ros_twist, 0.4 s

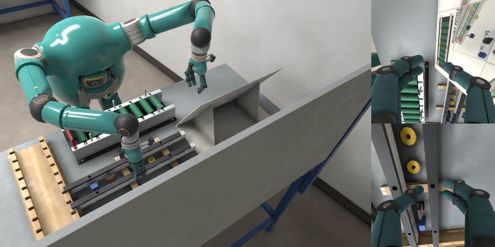R 650 -64 70, 6 0 -100, 100 2 6, 32, tips 0 -25 146, 12 24 146, -12 24 146. L 486 307 183, -1 0 -100, 100 0 -1, 35, tips 0 27 145, 12 -25 147, -12 -26 147. Base. Camera 1206 -263 984, -53 39 -75, 55 84 5

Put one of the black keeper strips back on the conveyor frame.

right_twist: {linear: {x: 0.001, y: 0.000, z: -0.042}, angular: {x: 0.00, y: 0.00, z: 0.00}}
right_gripper: {position: 0.018}
right_thumb: {thumb_x: 0.000, thumb_y: 0.020, thumb_z: 0.000}
right_index: {index_x: 0.000, index_y: -0.020, index_z: 0.000}
right_middle: {middle_x: 0.000, middle_y: -0.018, middle_z: 0.000}
left_twist: {linear: {x: 0.000, y: 0.000, z: 0.000}, angular: {x: 0.00, y: 0.00, z: 0.00}}
left_gripper: {position: 0.035}
left_thumb: {thumb_x: 0.000, thumb_y: 0.000, thumb_z: 0.000}
left_index: {index_x: 0.000, index_y: 0.000, index_z: 0.000}
left_middle: {middle_x: 0.000, middle_y: 0.000, middle_z: 0.000}
cmd_vel: {linear: {x: 0.000, y: 0.000}, angular: {z: 0.000}}
